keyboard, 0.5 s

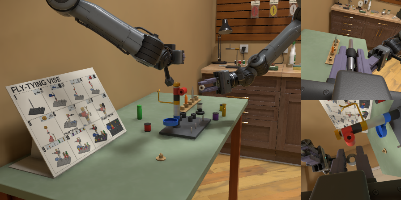R 208 249 1197, -93 12 -35, 16 99 -7, 21. L 106 118 1144, 42 10 90, 90 0 -43, 19. Base. Camera 424, -1 24 97, 100 3 0

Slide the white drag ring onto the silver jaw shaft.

R> x6 L> a26 f60 s82 i4 l2 x19
